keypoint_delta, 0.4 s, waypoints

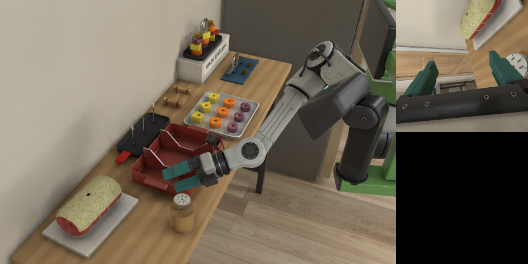R -49 823 858, -93 36 -13, 27 86 43, 94. Base. Camera 1903, 1 61 79, 100 -2 0

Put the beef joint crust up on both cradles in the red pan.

R407524454490498613518510539 B500500500
